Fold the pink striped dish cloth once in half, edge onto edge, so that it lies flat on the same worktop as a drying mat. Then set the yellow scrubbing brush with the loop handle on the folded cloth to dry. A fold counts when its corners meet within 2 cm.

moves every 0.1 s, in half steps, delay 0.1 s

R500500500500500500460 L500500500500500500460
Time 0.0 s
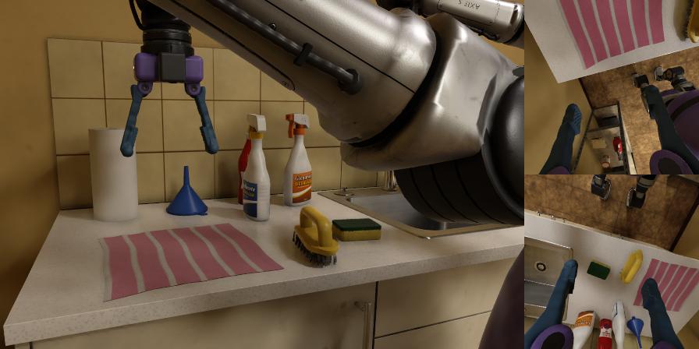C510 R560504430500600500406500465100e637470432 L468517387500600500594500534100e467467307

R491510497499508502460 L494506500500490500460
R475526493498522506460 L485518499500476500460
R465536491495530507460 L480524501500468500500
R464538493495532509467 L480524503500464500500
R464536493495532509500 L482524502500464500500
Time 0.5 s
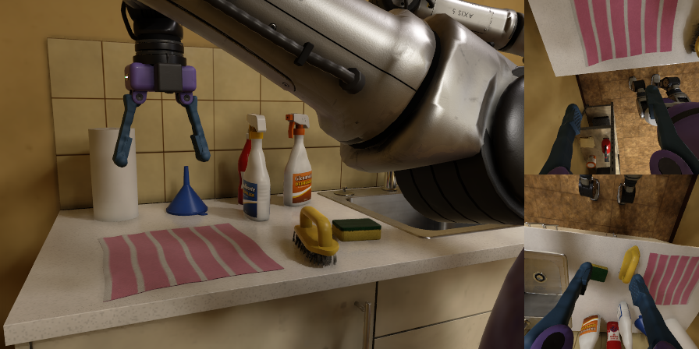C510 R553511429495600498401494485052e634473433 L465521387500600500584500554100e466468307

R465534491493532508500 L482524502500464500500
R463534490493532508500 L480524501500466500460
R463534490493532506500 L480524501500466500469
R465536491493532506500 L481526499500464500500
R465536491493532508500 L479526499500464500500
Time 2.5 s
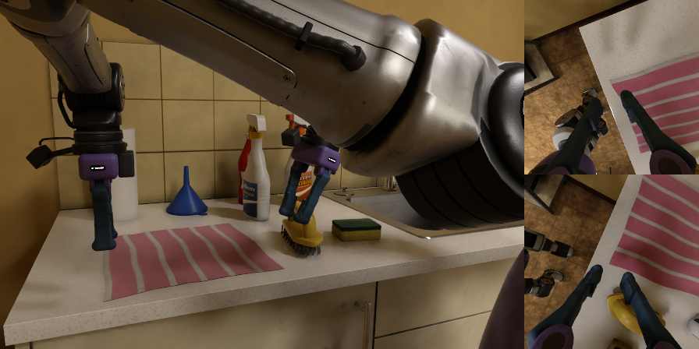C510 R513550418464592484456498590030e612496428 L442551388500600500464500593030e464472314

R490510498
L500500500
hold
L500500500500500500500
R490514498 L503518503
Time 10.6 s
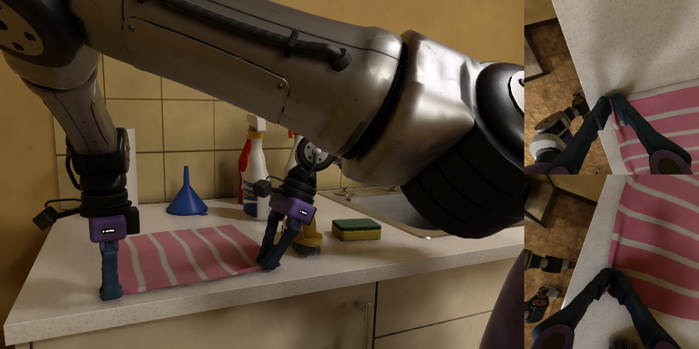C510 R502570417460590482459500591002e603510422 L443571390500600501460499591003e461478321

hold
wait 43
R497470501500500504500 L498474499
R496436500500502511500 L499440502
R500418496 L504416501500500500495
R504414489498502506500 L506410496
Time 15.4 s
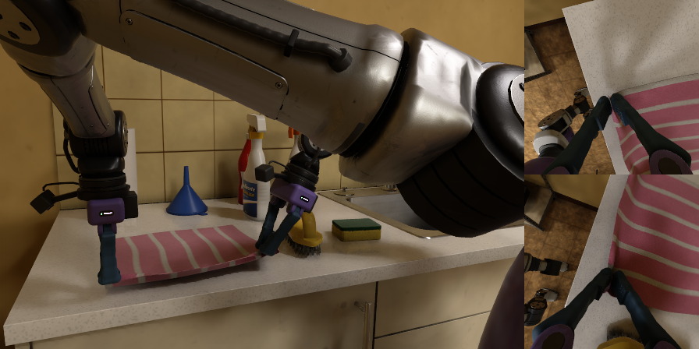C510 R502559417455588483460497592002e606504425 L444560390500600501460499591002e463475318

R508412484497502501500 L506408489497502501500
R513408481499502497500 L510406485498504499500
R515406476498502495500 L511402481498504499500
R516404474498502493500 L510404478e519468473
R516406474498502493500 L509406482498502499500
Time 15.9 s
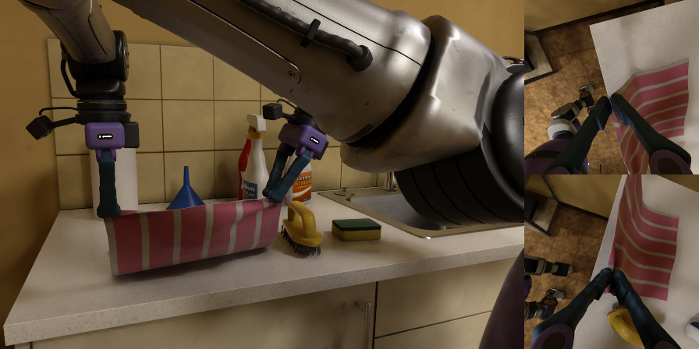C510 R505533411457589483462499593002e609489424 L446533386500600500462500592002e467467309

R516410474498502495500 L509410486498504499500
R513414477498502495500 L511414487500504500500
R512418479 L512418485
R513426477499502497500 L511424483498502499500
R512430479 L512428485
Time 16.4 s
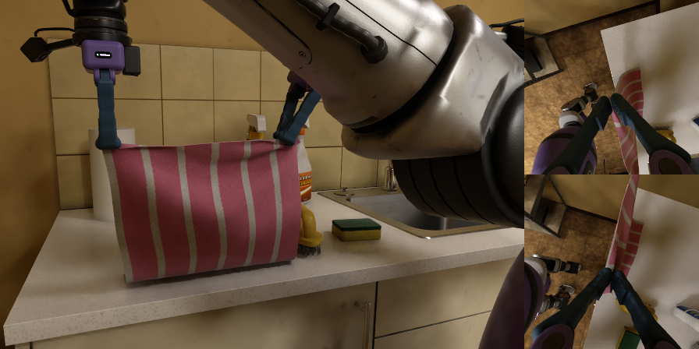C510 R509509405460590483464502593002e610476420 L449510382500600500464500593002e471461305

R512438485 L511438489500502500500
R509450493499502502500 L505450493500502500500
R502474507498502506500 L499476508
R493498523499502508500 L493500525
R486518537501502509500 L487520540
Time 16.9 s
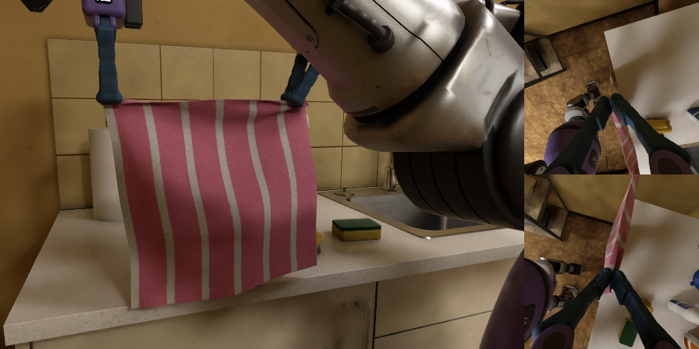C510 R511499405457588483465501594002e611472419 L450500382500600500465500594002e474456307

R480526548502502511500 L484528549
R476524557503502514500 L478524558
R476520566505502515500 L476518564
R474520569507504515500 L475518567
R470524568507504515500 L475524567
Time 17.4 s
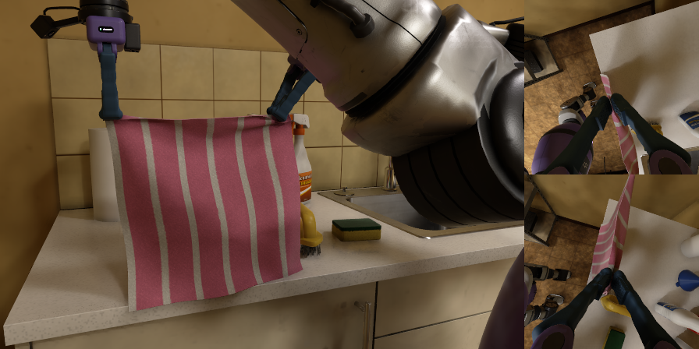C510 R504505421446583487467494594002e612479423 L444506399501600499465501594002e474456325

R471534566507504515500 L474536565e492528567
R472544562507504515500 L475546561e490536562
R475554561507504515500 L478556558501500503500e489540558
R478562558507502515500 L483562556500502506500e492540555
R480570554507502515500 L482570549499500508500
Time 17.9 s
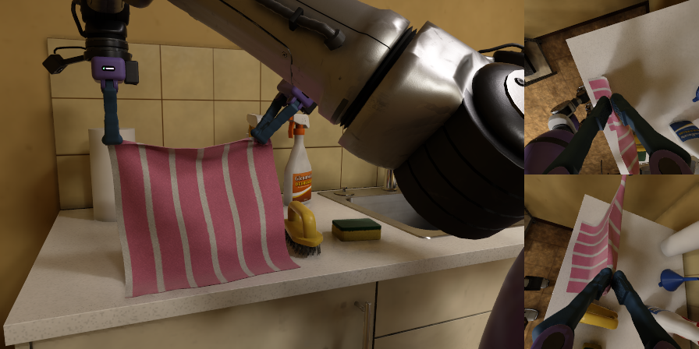C510 R497518438434575493471484594002e611490426 L438519415499600499466501594002e472466343

R481576551506504513500 L479576544499500508500
R483576547506504513500 L479580544499500508500
R485570541506502513500 L482576542499500508500
R493542525504502508500 L490546528500500506500
R497514507 L497514509
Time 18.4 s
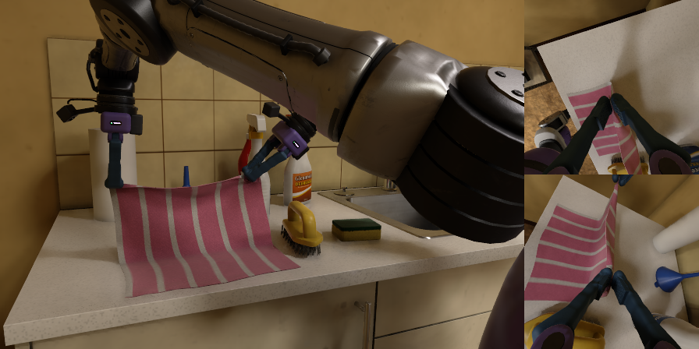C510 R493537449426568497476477594002e610504428 L433538427493600497466500594002e473475356

hold
R501498498
hold
hold
hold
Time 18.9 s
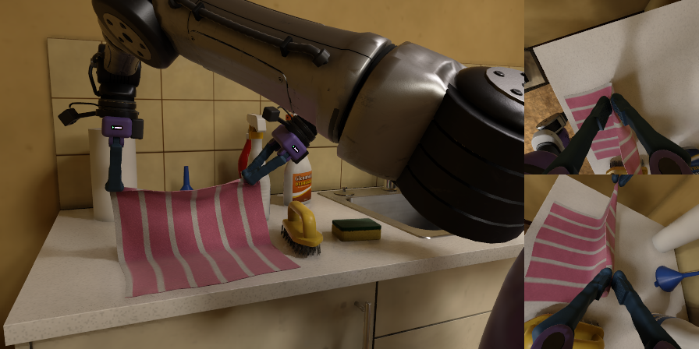C510 R493537449426568498476477594002e610504428 L433538426492600498466500594002e473475356

hold
hold
hold
hold
hold
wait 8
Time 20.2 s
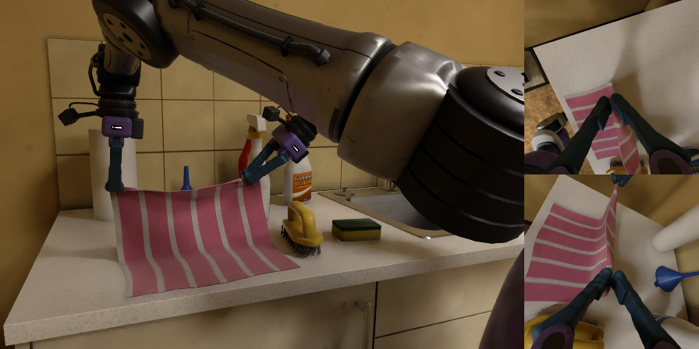C510 R493537449426568498476477594002e610504428 L433538426492600498466500594002e473475356

hold
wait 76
R506524507502498501500 L505524504506498502500
R514548509503498499500 L513546505509498503500
R516550502501498496500 L518548496507498503500
R518538487499496491500 L522538482504498500500
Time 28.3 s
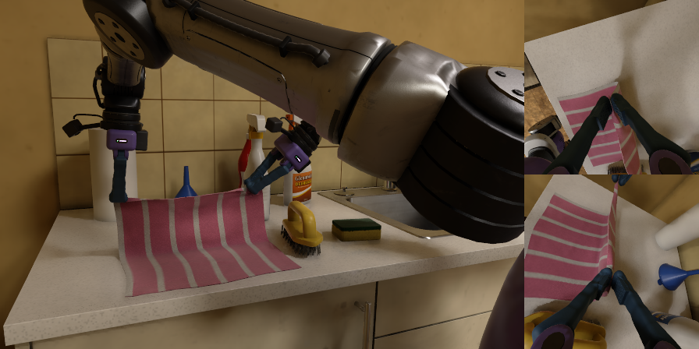C510 R495544450427568498475476594002e612507430 L436546427490600502465495593002e471475353

R521524467499496485500e505484504 L524524464500498496500
R523516455497498480500 L526514448496498494500
R526518448496498475500 L527514440494498493500
R530522443495496474500 L526520437494498493500
R529528438495496473500 L524526436496498492500
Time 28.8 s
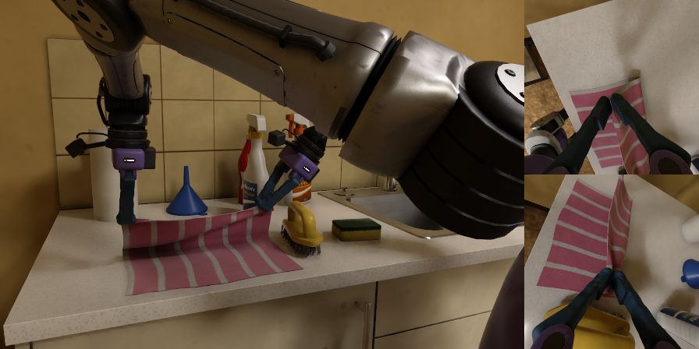C510 R502551438441581494468484593002e613503430 L443551413494600499463499593002e467472340

R530532437495496473500 L526530437
R526532441495496474500 L525532445501500496500
R523530451496496477500 L524532453501500496500
R517532461496496482500 L518532462500498496500
R514532469497498484500 L514532469500498496500
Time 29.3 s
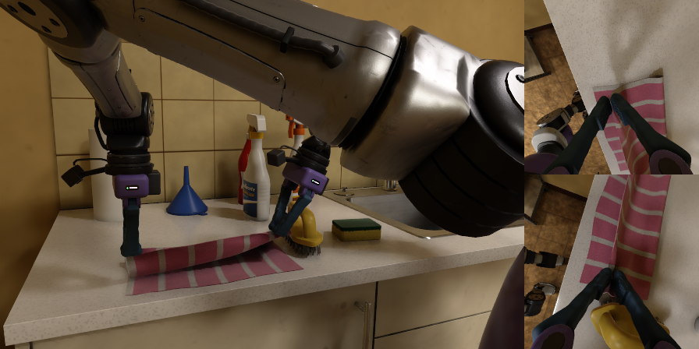C510 R509559424461591489463495593002e610501427 L449560398499600500462500592002e463475325

R512532474497498486500 L511534476
R510530478498498489500 L510532478501500498500
R507518488498498493500 L507520488
L501506496
hold
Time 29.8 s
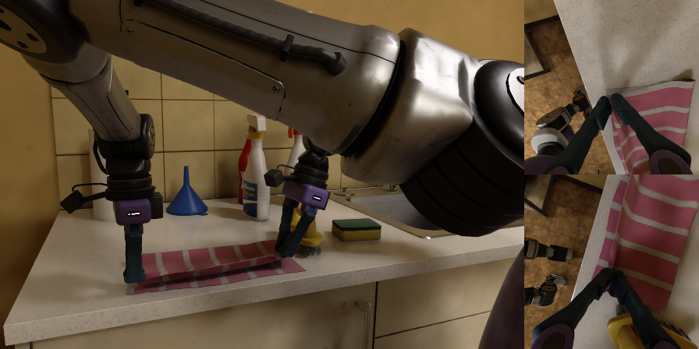C510 R511565419469594487461500592002e607503426 L451566394500600500461500592002e461478322

R500500500
hold
R500500500500500500540 L500500500500500500540
R500500500500500500540 L500500500500500500540
R500500500500500500540 L500500500500500500540
R500500500500500500522 L500500500500500500521
hold
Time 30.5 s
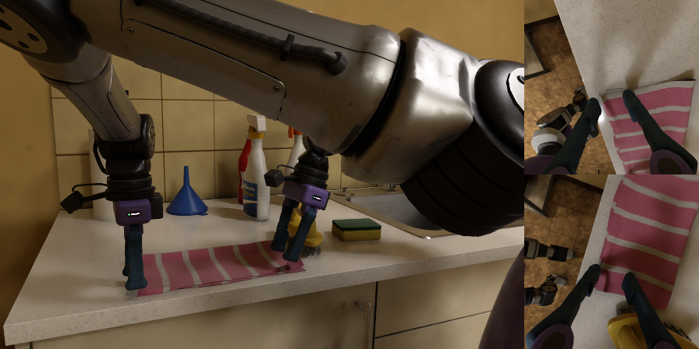C510 R511565419469594487461500592042e607503426 L451566394500600500461500592042e461478322

hold
hold
hold
R505474498 L496472492
R512448496 L493444485
R524430494 L489428477
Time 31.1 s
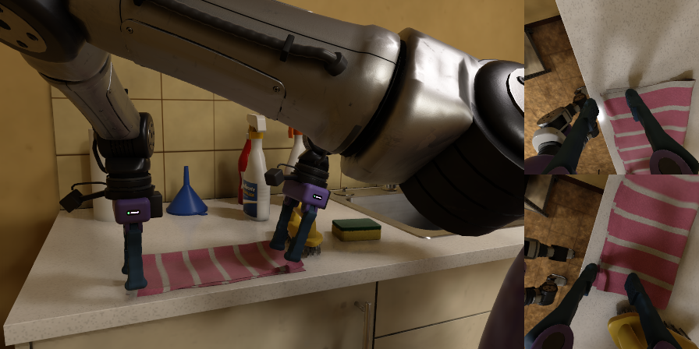C510 R511561419469594487461500592045e609500427 L451562393500600500461500592045e462476318

R531430497 L484430475
R520456499 L489458485
R506486500 L496488494
hold
hold
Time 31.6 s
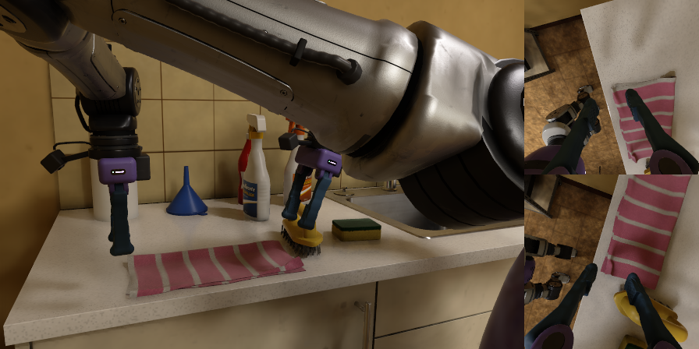C510 R516550418469594487461500592045e613494429 L448551389500600500461500592045e462476312

R505478504500506500510 L495474496
R510458508503514499500 L492448493
R509460510505522498500 L499446487
R505476510507528498500 L506456483
R504484512507532498500 L506464483
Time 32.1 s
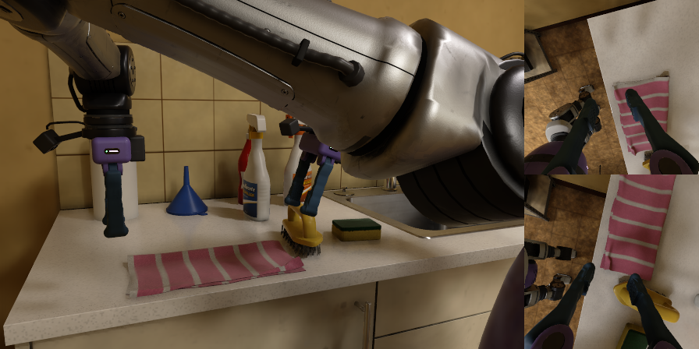C510 R518543420468595493473498596055e615487428 L448541386500600501461500592045e463474308

R506486513506534500500 L506468485
R506488513506534500500 L507476486
R506490513506534500500 L509484486
R506494513507532503500 L507488488
R506494513507532505500e500470487 L507490488
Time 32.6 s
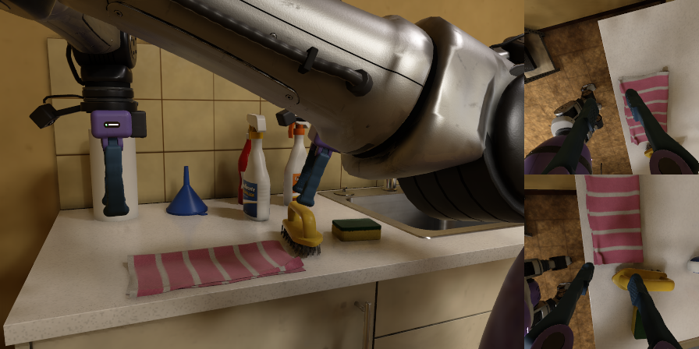C510 R519539423469594510505491599055e616480426 L450534382500600500461500592045e464474303

R506494513507532505500 L507490486e505498487
R505494510507532505500 L506490485
R507496511508532507500 L505488487
R507496511507532509500 L504490489
R507496511507532509500 L505490487
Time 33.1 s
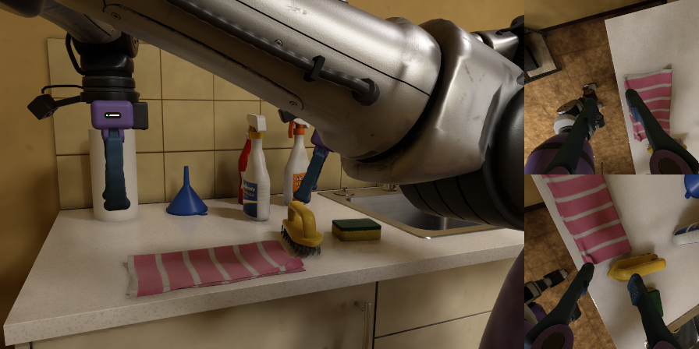C510 R521538427469591526536486592055e616472423 L451531379500600501461500592045e465475299

R506494513507532509500 L507492488
R506498513507532511500 L503492491
R506500513506532513500 L503494493
R507502511508530514500 L503496493
R505502510508530514500 L503496493
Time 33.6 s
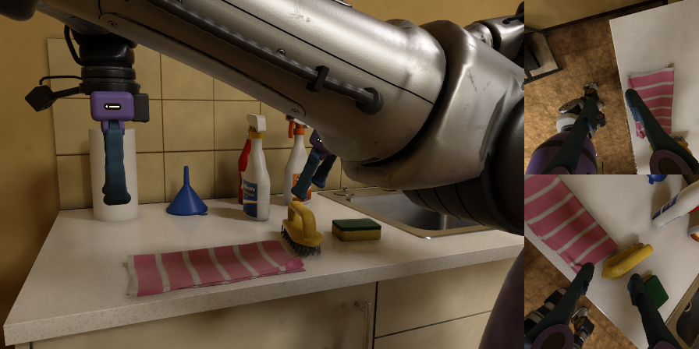C510 R522537430469586541564486576055e616467419 L453529376500600500461500592045e465476296

R505506510507530515500 L502496494
R507508511507528515500
R508510514506528517500
R508510512508528518500e492500493
R507510511508528518500e491512501
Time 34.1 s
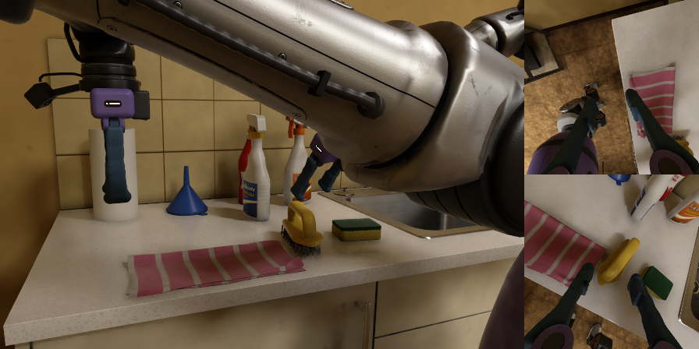C510 R524539434470578555584493555055e614465416 L453528375500600500461500592045e465476296

R505512510508526520500e490514503
R505512510507526522500e492516505
R507512511507526522500e491526512
R507512511509524522500e494530515
R505510510509522521500e494532515 L500500500
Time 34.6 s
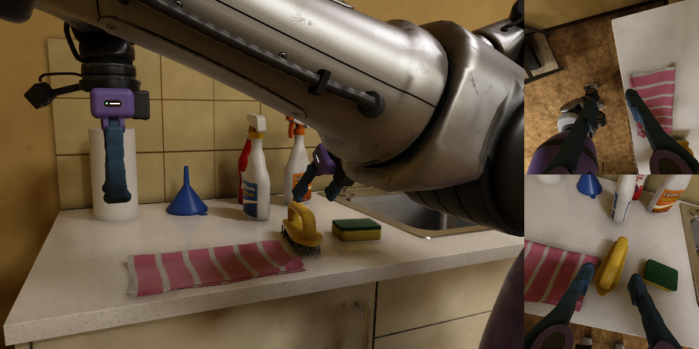C510 R526542437471568568594508532055e612471418 L453528375500600500461500592045e465476296

R502504505506514513500e495522509
hold
R500500500
R500500500500500500500
R499504504
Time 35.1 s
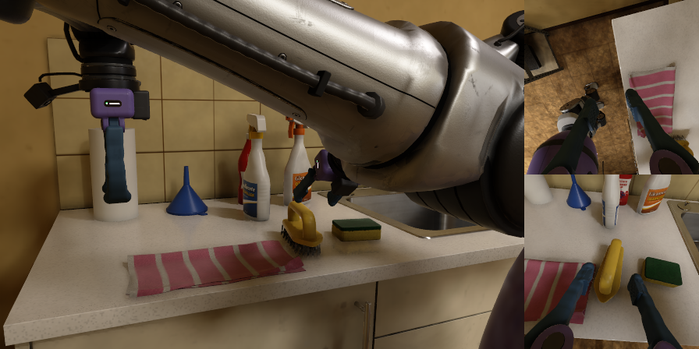C510 R526543438472563573596515524055e611474420 L453528375500600500461500592045e465476296

R492516521
R488528538e496536516
R486532542e498550523
R485532539500502500500e494544515
R487528536
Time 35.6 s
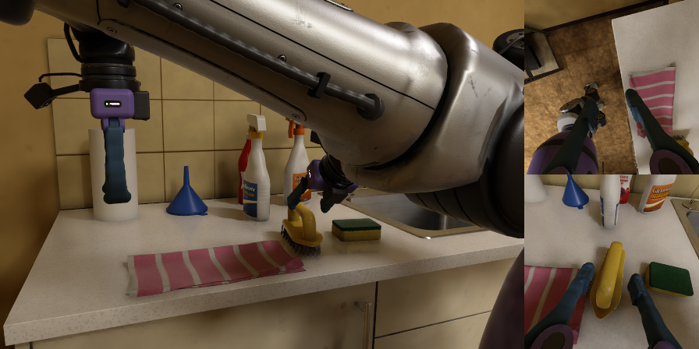C510 R523550446473563573596515523055e610483423 L453528375500600500461500592045e465476296

R489526530
R488524527e500534511
R488520526e503542514
R494512515
hold
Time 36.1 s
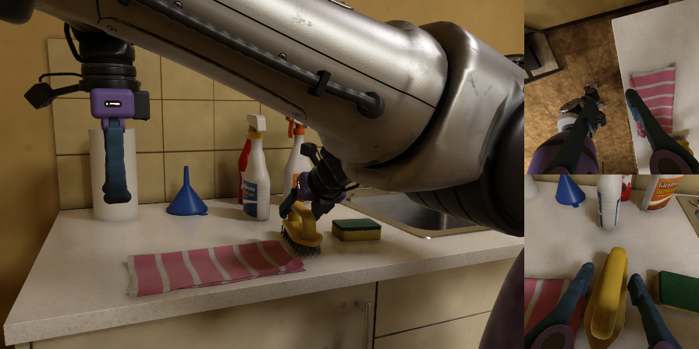C510 R520556453473563573596515523055e609492425 L453528375500600500461500592045e465477296

R500498500
hold
R500500500500500500460
R500500500500500500460
R500500500500500500460
hold
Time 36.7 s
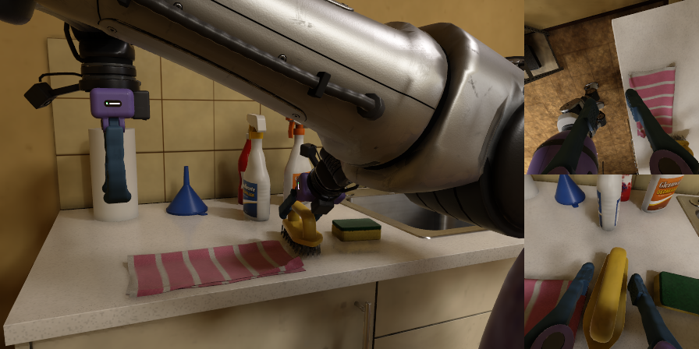C510 R520556453473563573596515523047e609492425 L453528375500600500461500592045e465477296

R500500500500500500478
hold
hold
hold
R506478496
R511454493
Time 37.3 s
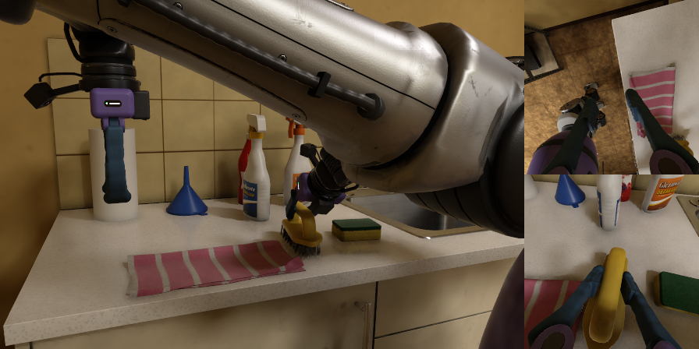C510 R521554453473563573596515524024e610491425 L453528375500600500461500592045e465477296

R514440492
R513444488
R509466493
R503488499
L500500500
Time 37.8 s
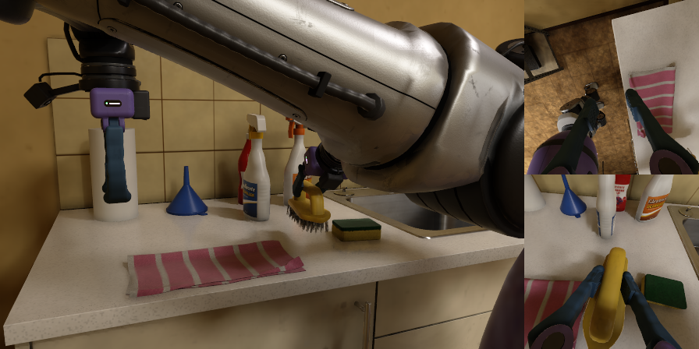C510 R523543451473563573596515523024e614484426 L453528375500600500461500592045e465477296

hold
R497500497500498500500
R486498491496486499500
R473494481493472497500
R467492479493466495500
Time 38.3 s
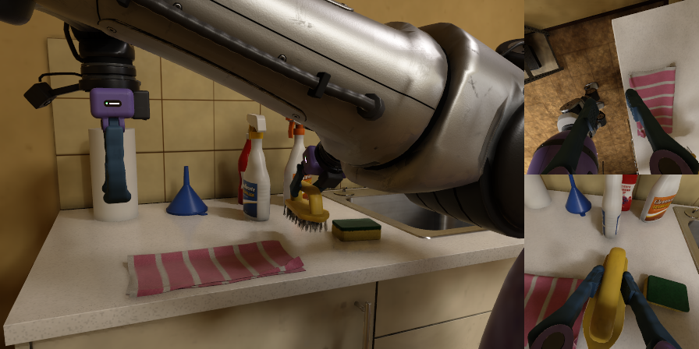C510 R520543449466565568593514533024e615484427 L453528375500600500461500592045e465477296

R465490479495466496500
R465490479496466499500
R465492479497466501500
R465490479499464502500
R468490477499464502500
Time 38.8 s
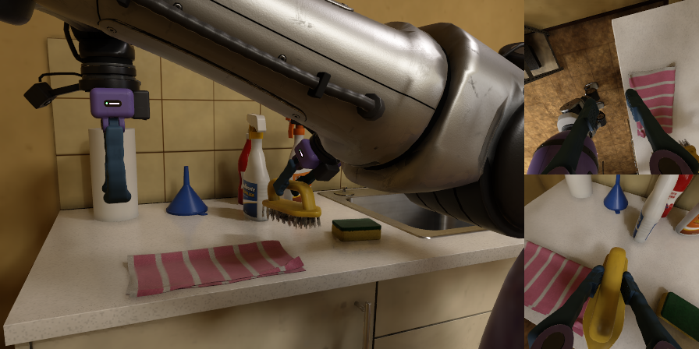C510 R511540443447568551578514561024e617485429 L453528375500600500461500592045e465477296

R468492477501466503500e505502504
R468492477501466503500
R468494477502466501500
R470498478500468500500
R472504477500468500500
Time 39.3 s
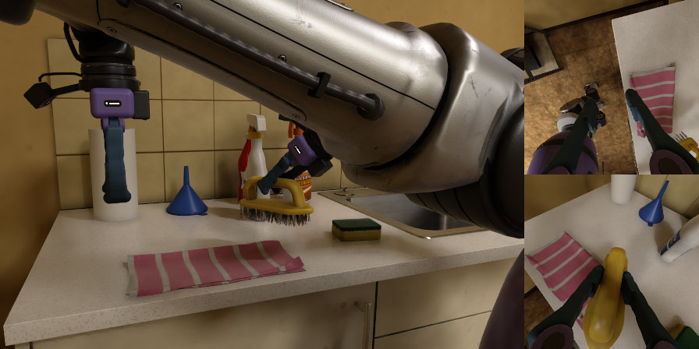C510 R502539437433567532554514583024e617487430 L453528375500600500461500592045e465477296

R474504478500466500500
R473506475499466497500
R471510474499466497500
R471512474500466500500
R473512475500466500500
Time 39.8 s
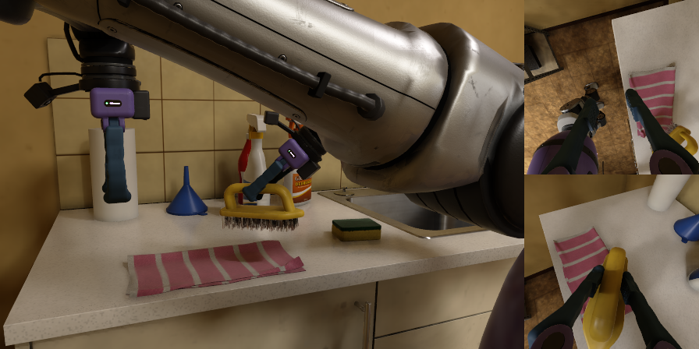C510 R493542429427568507522514597024e614496430 L453528375500600500461500592045e465477296

R473512475499464502500
R473512475499464504500
R475512476500466504500
R475514476500470506500
R480518480500474506500
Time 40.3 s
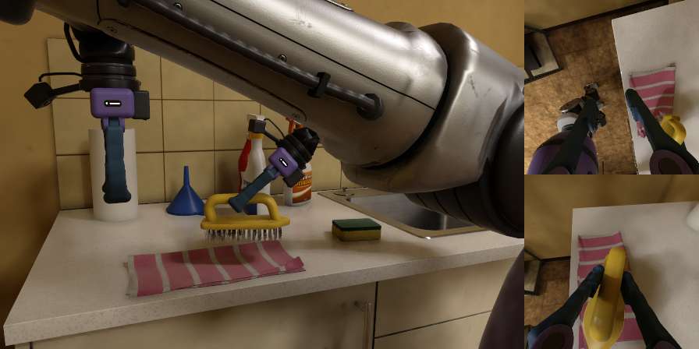C510 R487545423426565484493516599024e608510426 L453528375500600500461500592045e465477296

R484522486500480506500
R490526492500488504500
R494530493501494503500
R499532497
R500532500
